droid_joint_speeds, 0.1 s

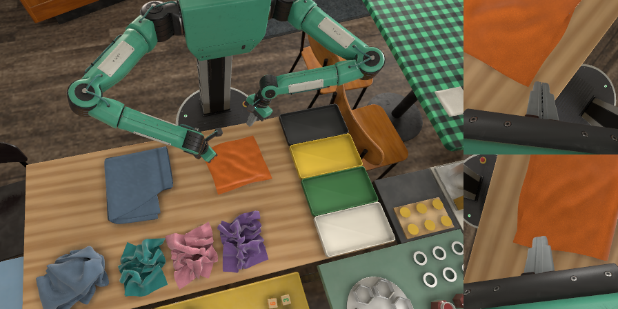R joints 94 46 -115 111 -76 56 -60, 497 -151 99, -15 33 -93, 90 44 1, 0. L joints 85 36 -109 133 -122 60 41, 398 46 101, 16 -33 -93, -89 -45 0, 0. Torso joints 659. Base. Camera 1035 -239 1293, -39 13 -91, 25 97 3

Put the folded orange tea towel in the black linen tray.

[0.02, -0.28, 0.13, -0.39, 0.25, 0.37, -0.70, 0.96, 0.10, -0.22, 0.07, 0.06, -0.01, 0.35, 0.80, 0.96, 0.009, 0.000, 0.000, 0.00]
